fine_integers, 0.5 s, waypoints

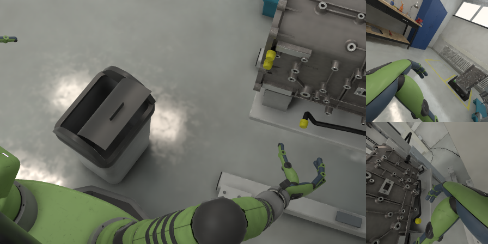R 447 -568 827, 93 16 -33, 3 -93 -36, 105, tips 15 -19 143, 23 101 144, 6 101 144. L 571 405 806, 79 -39 -47, -43 -90 2, 118, tips 15 27 141, 23 -110 144, 6 -110 144. Camera -130 -413 2358, 35 11 -93, 31 -95 0
44730,-56765,82712,-23123,2585,-15894,10489,1522,-1889,14316,2310,10074,14385,613,10126,14372,57101,40459,80573,24487,-5434,14556,11810,1510,2746,14094,2316,-11017,14383,609,-11025,14371

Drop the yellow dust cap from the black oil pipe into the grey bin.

51165,-56654,75591,-23963,-19,-18643,6881,1541,-398,14432,2310,7714,14385,612,7773,14374,57101,40459,80573,24487,-5434,14556,11810,1510,2746,14094,2316,-11017,14383,609,-11025,14371
